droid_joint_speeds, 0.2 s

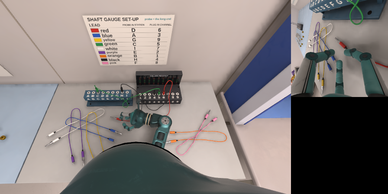R joints 31 1 89 90 -93 90, 450 39 916, 35 67 -65, -30 -57 -76, 30, tips 0 -24 152, 20 12 153, -20 12 153. Torso joints 752. Base. Camera 109 -14 1635, 55 -11 -83, -20 -98 0

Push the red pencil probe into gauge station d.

[0.01, -0.02, 0.03, 0.00, -0.01, 0.01, 0.80, 0.000, 0.000, 0.000, 0.000, 0.000, 0.000, 0.000, 0.000, 0.000, 0.000, 0.068, 0.000, 0.00]
